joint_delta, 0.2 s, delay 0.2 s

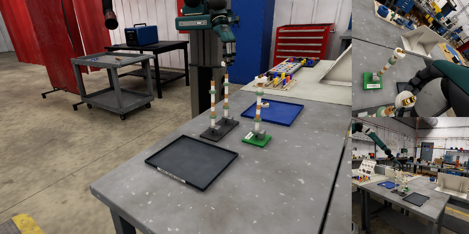R joints -43 57 77 9 -1, 559 493 289, 1 -1 -100, 72 70 0, 33, tips 15 22 124, 21 69 125, 4 71 125. Torso joints 877. Base. Camera 1386 901 473, -69 -59 -42, -62 78 -8

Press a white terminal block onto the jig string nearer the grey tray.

R543594311593492485t501513497i500494498m500494498 B500500500
